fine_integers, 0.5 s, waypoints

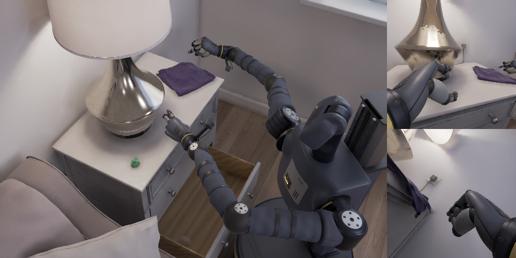R 243 -881 756, 84 -37 -39, 41 -2 91, 0, tips 21 44 80, 17 47 124, 6 44 74, -10 40 66, -22 39 59. L 427 -404 809, -25 -76 -60, -69 58 -44, 58, tips 11 -22 124, 22 -104 125, 4 -87 125, -10 -43 56, -22 -42 51. Camera 692 662 2007, -19 -63 -75, -96 28 1
24314,-88064,75649,16125,12325,6495,0,2066,4421,8040,1724,4749,12440,636,4358,7447,-1004,3998,6631,-2213,3856,5946,42748,-40376,80860,7858,-22771,9593,5841,1063,-2214,12374,2191,-10417,12479,419,-8692,12502,-972,-4344,5558,-2204,-4173,5096

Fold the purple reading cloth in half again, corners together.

25375,-84510,78695,16979,14736,6749,0,2061,4430,8045,1736,4782,12419,637,4396,7400,-1031,4021,6670,-2210,3857,5937,42764,-40364,80866,7872,-22775,9595,5812,1051,-2200,12373,2220,-10563,12412,425,-8716,12485,-981,-4366,5541,-2173,-4173,5097
